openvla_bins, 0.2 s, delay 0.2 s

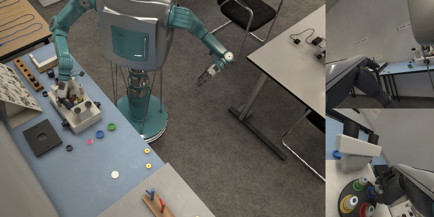R -534 -41 1590, -5 54 84, -28 80 -53, 13, tips 7 27 124, 24 66 125, 6 45 69. L 218 -166 1700, -72 58 38, 18 -37 91, 96, tips 15 12 123, 21 -106 124, 4 -106 125. Base. Camera 1471, 6 -54 -84

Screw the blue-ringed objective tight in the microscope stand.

128 128 128 128 128 128 0 133 132 127 125 123 127 128 128 128 128 128 128 128 128 128 255 128 128 128 128 128 128 128 128 128 128 128 128
